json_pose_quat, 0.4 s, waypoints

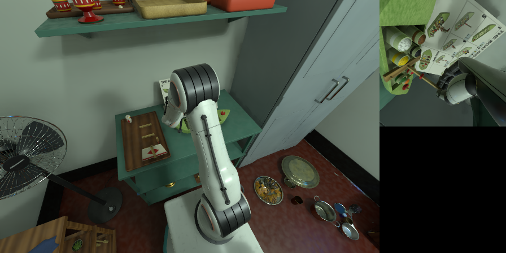R 653 -208 187, 0 -99 -13, 99 2 -15, 4, tips 21 52 176, 34 78 177, 9 76 177, -14 61 79, -31 59 72. Base. Camera 15 129 788, 61 -23 -76, -35 -94 0
{"arm": {"position": [0.653, -0.208, 0.187], "rotation": [0.430, 0.487, 0.571, -0.502], "gripper": 0.004, "thumb": [0.021, 0.052, 0.176], "index": [0.034, 0.078, 0.177], "middle": [0.009, 0.076, 0.177], "ring": [-0.014, 0.061, 0.079], "little": [-0.031, 0.059, 0.072]}, "base": [0.000, 0.000, 0.000]}

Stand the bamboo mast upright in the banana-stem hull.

{"arm": {"position": [0.650, -0.205, 0.186], "rotation": [0.440, 0.488, 0.562, -0.502], "gripper": 0.000, "thumb": [0.021, 0.061, 0.174], "index": [0.033, 0.075, 0.177], "middle": [0.008, 0.071, 0.175], "ring": [-0.015, 0.060, 0.079], "little": [-0.030, 0.059, 0.072]}}
